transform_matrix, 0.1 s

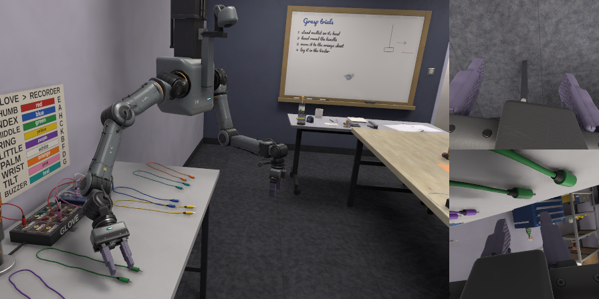R 321 -914 849, 76 -42 -50, 48 87 0, 39. L 489 49 746, 0 0 -100, 0 -100 0, 94. Base. Camera 880 -1548 1436, -38 88 -29, 91 41 5
right matrix: -0.438 0.484 0.757 0.321 0.239 0.875 -0.422 -0.914 -0.867 -0.004 -0.499 0.849; gripper: 0.039
left matrix: 1.000 0.000 0.000 0.489 0.000 -1.000 0.000 0.049 0.000 0.000 -1.000 0.746; gripper: 0.094
base: 0.000 0.000 0.000

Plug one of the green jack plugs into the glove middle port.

right matrix: -0.439 0.485 0.757 0.321 0.239 0.875 -0.421 -0.913 -0.866 -0.004 -0.500 0.837
